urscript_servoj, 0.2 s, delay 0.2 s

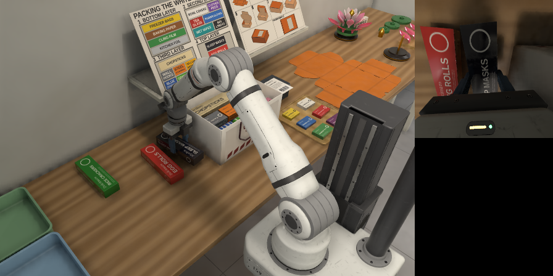R joints 97 48 89 0 44 -14, -11 -599 47, 0 0 -100, -99 -12 0, 57. Torso joints 481. Base. Camera 620 241 986, -52 -55 -65, -73 68 0
servoj([1.6897, 0.8306, 1.5497, 0.0009, 0.7637, -0.2373])
rq_move(123)
set_torso([0.481])
set_base([0.000, 0.000, 0.0000])

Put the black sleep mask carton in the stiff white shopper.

servoj([1.6898, 0.7743, 1.5437, 0.0008, 0.8277, -0.2373])
rq_move(136)
set_base([0.000, 0.000, -0.0001])
